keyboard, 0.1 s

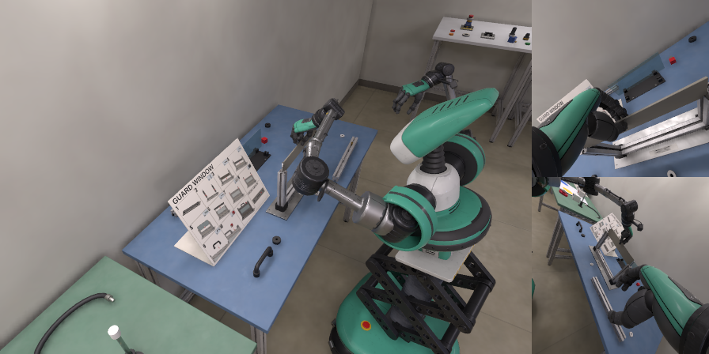R 581 717 1261, -25 97 -6, -94 -26 -23, 48, tips 15 15 125, 24 78 126, 6 79 126, -10 40 66, -22 39 60. L 134 784 1128, -8 100 3, 92 8 -39, 0, tips 14 -39 124, 25 -51 125, 6 -53 125, -10 -43 56, -22 -42 51. Base. Camera 1791, -1 65 76, 100 1 0

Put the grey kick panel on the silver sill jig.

L> f15 w1
